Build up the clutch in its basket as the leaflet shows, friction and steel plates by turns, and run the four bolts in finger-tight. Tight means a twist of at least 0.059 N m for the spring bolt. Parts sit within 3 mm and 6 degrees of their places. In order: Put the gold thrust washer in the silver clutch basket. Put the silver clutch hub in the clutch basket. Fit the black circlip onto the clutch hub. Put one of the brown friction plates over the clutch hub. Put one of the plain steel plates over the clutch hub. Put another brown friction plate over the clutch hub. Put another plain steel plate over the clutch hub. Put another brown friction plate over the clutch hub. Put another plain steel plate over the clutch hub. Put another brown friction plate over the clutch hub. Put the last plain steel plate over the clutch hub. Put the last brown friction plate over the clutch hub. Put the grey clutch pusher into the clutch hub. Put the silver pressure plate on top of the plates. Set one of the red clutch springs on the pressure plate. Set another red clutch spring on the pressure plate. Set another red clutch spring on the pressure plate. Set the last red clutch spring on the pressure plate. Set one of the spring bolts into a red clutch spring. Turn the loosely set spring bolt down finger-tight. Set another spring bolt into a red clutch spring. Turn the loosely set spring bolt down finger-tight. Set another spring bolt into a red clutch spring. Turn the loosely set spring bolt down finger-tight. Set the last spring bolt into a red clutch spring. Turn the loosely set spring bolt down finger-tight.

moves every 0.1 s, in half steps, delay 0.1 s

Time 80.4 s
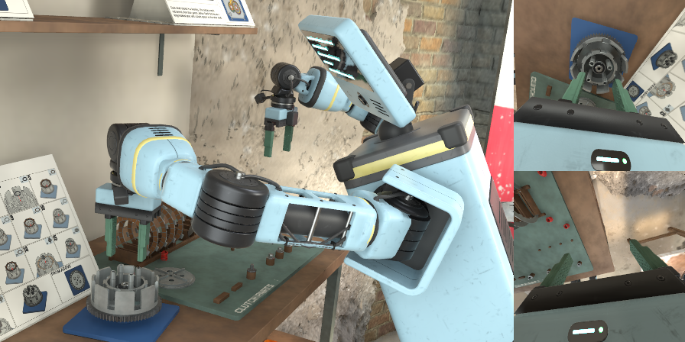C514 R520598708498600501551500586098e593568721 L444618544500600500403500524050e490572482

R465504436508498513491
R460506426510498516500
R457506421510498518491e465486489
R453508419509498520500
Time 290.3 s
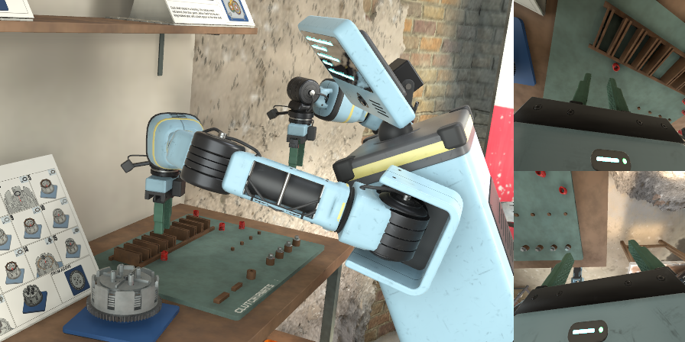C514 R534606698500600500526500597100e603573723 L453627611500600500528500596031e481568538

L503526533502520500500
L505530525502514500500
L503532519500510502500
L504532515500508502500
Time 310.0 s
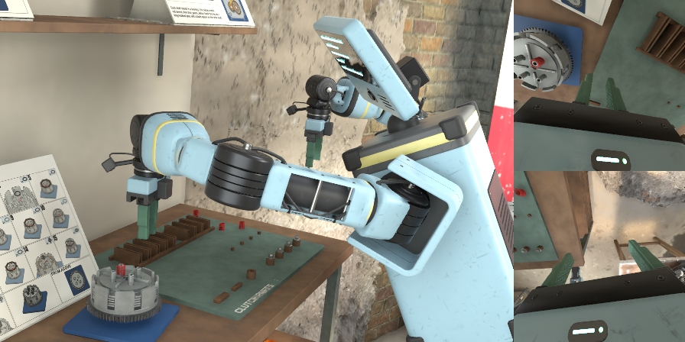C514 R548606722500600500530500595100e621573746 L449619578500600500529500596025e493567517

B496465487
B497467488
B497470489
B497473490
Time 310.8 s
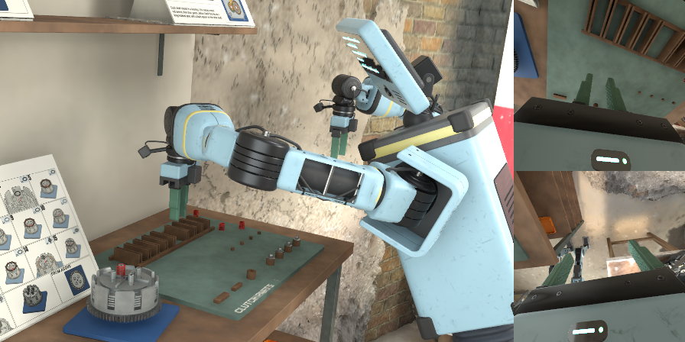C514 R571606749500600499537501593100e643573766 L462619612500600500535500594025e501567546

hold
hold
hold
hold
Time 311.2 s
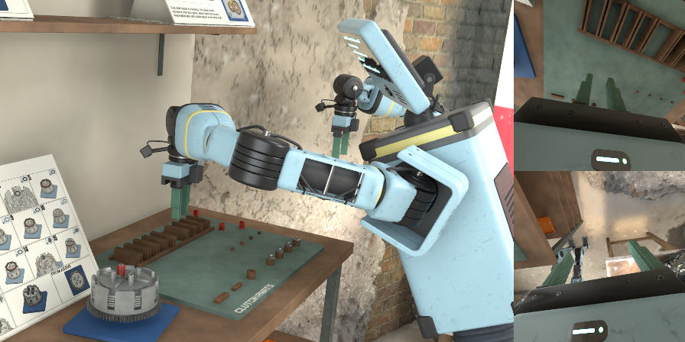C514 R572606750500600500537501593100e644573767 L462619613500600500536500593025e501567547

hold
L504502512
L509504526
L517508546
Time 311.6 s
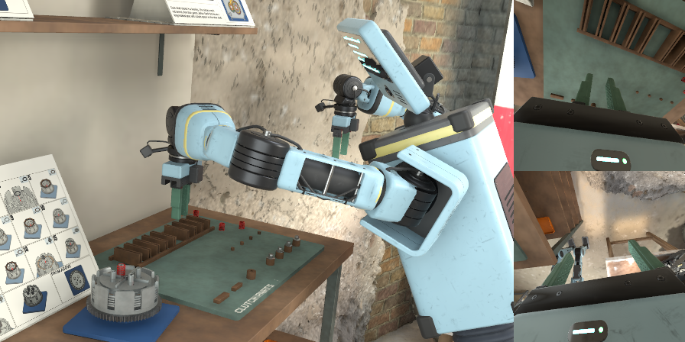C514 R572606750500600500537500593100e644573767 L462619614500600500536500593025e501567548

L525510565500500500505
L528512577
L528512583
L530512585
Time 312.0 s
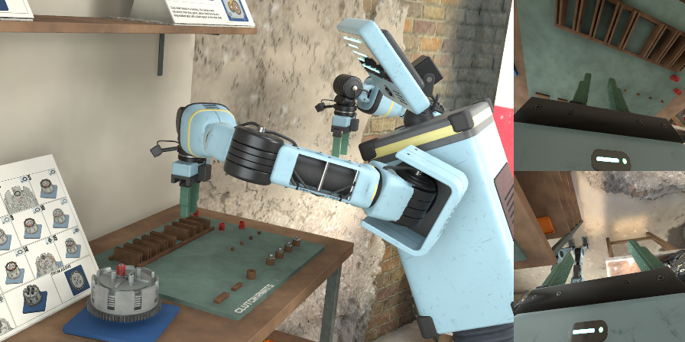C514 R572606750500600500537500593100e644573767 L467621627500600500536500593030e499567557

L530510585e495492570
L532512585
L532512587500498500503
L530514585
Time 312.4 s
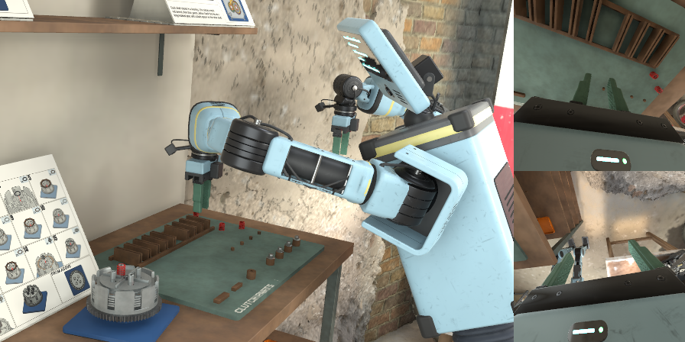C514 R572606750500600500537500593100e644572767 L474624646500600500536500593030e497566572

L528510585502500502497
L530512583
L530514581500500500500
L526518573
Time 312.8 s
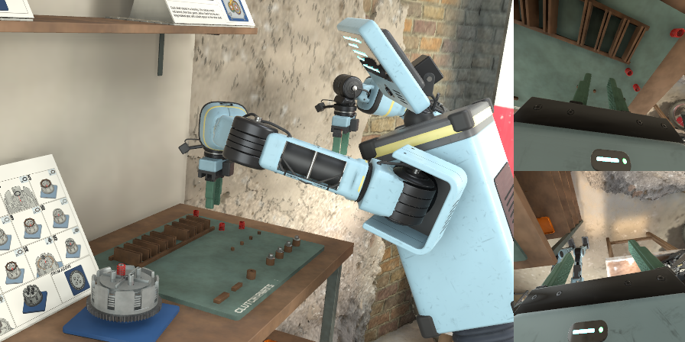C514 R572606750500600500537500593100e644572767 L480626664500600500535500594030e498568589

L521522558
L513526540
L509528528
L506530520
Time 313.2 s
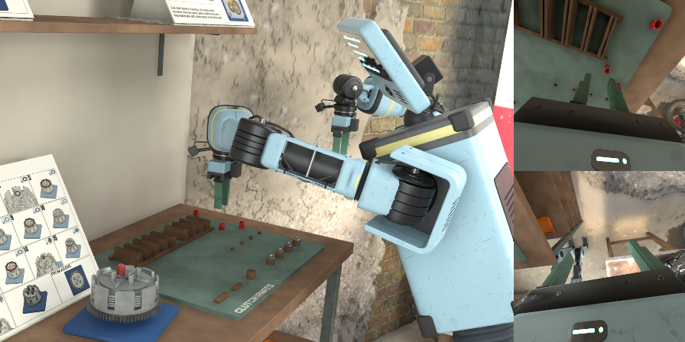C514 R572606750500600500537500593100e644572767 L485631677500600500535500594030e501571602

L504530516
L502522510
L502514506
L500506504
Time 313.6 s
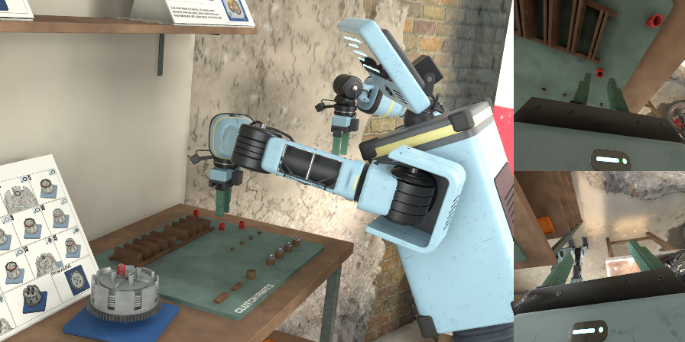C514 R572606750500600500537500593100e644572767 L486637681500600500535500594030e502575606

hold
L500500500
hold
hold
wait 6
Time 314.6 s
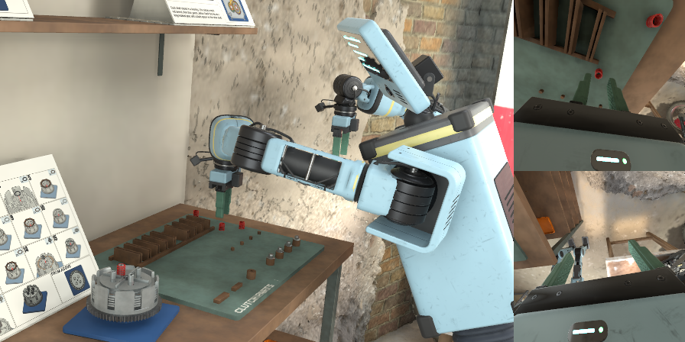C514 R572606750500600500537501593100e644572767 L486638681500600500535500594030e502575606

hold
L500504498500500500496
L502510498500500500495
L502516498
L502520498
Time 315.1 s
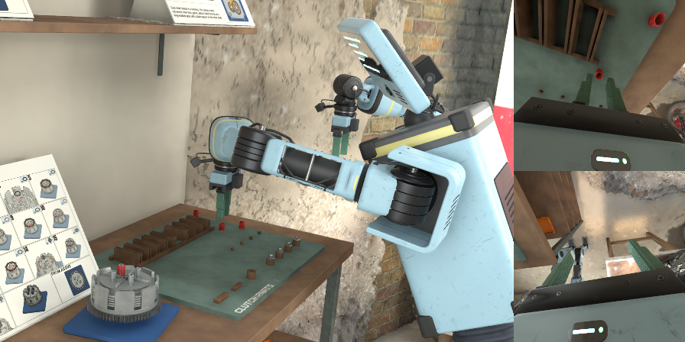C514 R572606750500600500537501593100e644572767 L486639681500600500535500594025e502575606

L502520498
L500518498
L500516500
L500516500
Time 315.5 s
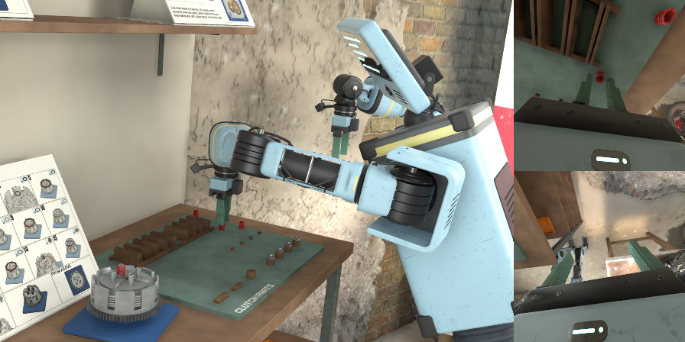C514 R572606750500600500537501593100e644572767 L486643680500600500535500594025e502577606

L500512500
L500508500
L500504500
hold
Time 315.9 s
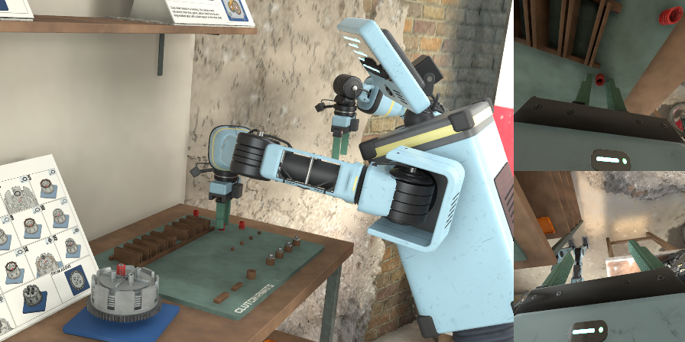C514 R572606750500600500537501593100e644572767 L486645680500600500535500594025e502579606

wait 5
L500500502
hold
hold
L500500500500500500475
hold
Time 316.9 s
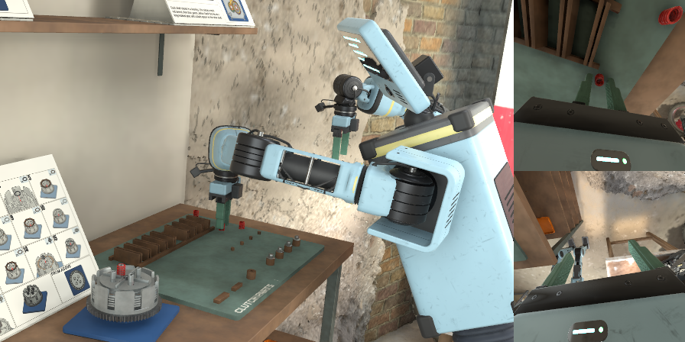C514 R572606750500600500537501593100e644572767 L486646681500600500535500594025e502579606

hold
hold
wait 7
L500498500
L500494500
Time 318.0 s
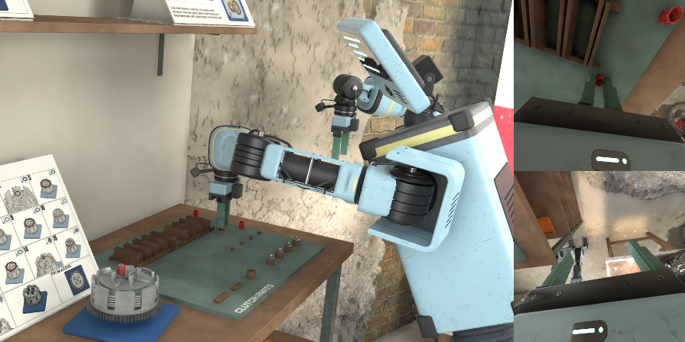C514 R572606750500600500537501593100e644572767 L487646681500600500535500594015e502579606

L500486500
L502478500e502482500
L500468500
L498460498
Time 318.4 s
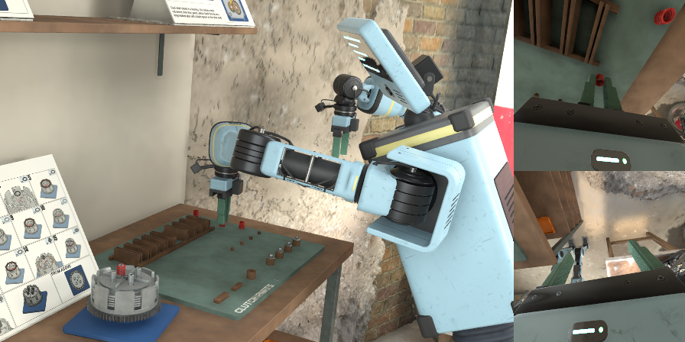C514 R572606750500600500537501593100e644572767 L487642681500600500535500594015e502577606

L498456488
L495452474
L489452450500498500500
L485454430500496500500
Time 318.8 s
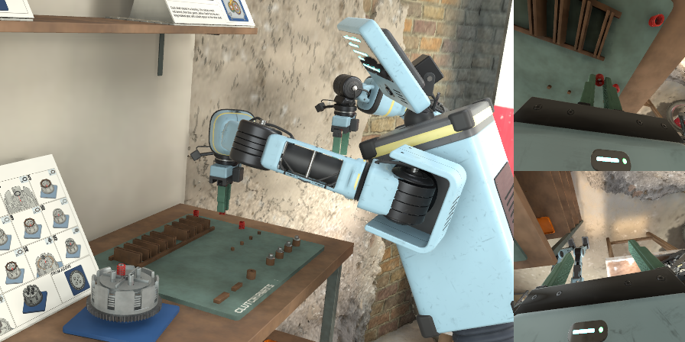C514 R572606750500600499537501593100e644572767 L486632677500600500535500594015e501572603

L482454418
L480454412498498500500
L478460410498496498500
L476470409500496498500e498482416
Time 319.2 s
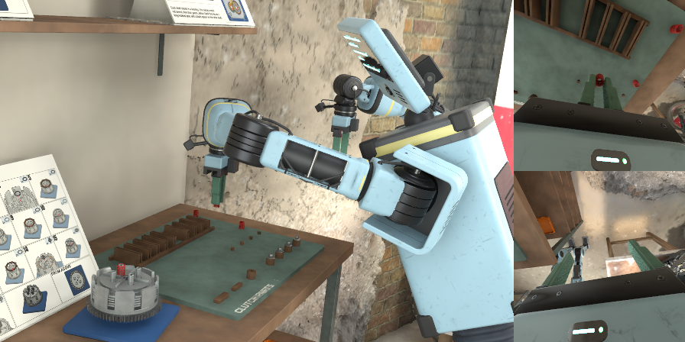C514 R572606750500600499537501593100e644572767 L482622659499600500533500595015e498566586

L470480407
L466488403498498500500
L464490401498496500500
L464492403
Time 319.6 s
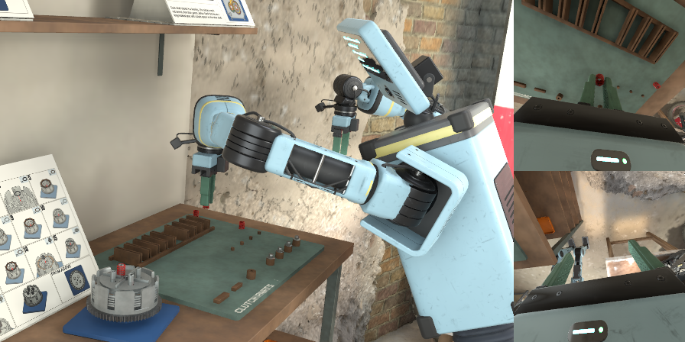C514 R572606750500600499537501593100e644573767 L475618638500600500530500595015e498564567

L464494403500498500500
L464494401500498500500
L464492401500498500500e522504428
L462492401498496500500
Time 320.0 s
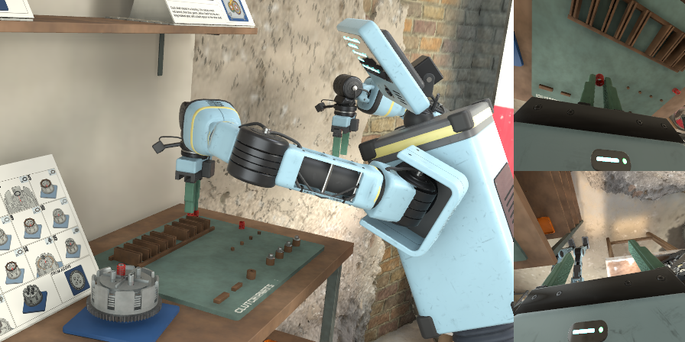C514 R572606750500600499537501593100e644573767 L467617617500600501529499596015e501566550

L462492403
L462494403500498500500
L464492401500498500500
L466492399500496500500
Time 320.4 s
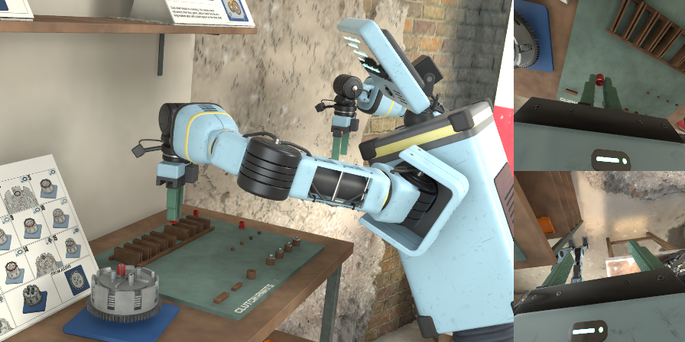C514 R572606750500600499537501593100e644573767 L460615598500600500527500596015e506568536

L466494403
L464496405e521504466
L466496409498498500500
L468496413
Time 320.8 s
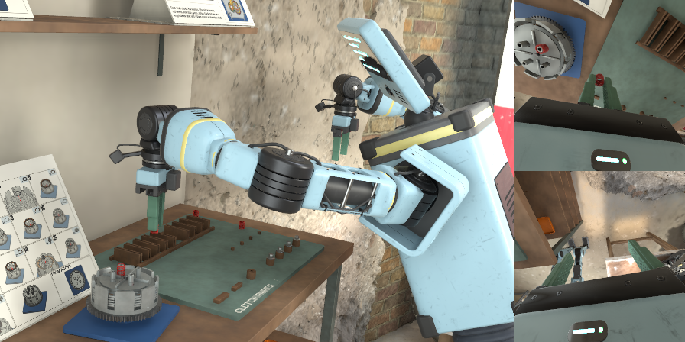C514 R572606750500600500537501593100e644572767 L452614574500600501525499597015e511571527

L470502415
L472504419
L474504423
L474506427
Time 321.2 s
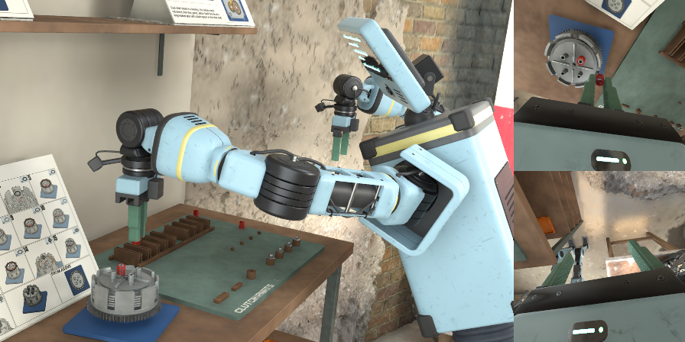C514 R572606750500600500537501593100e644572767 L445614556500600500525500597015e513573523

L475508437
L479510450
L483512462
L487516474
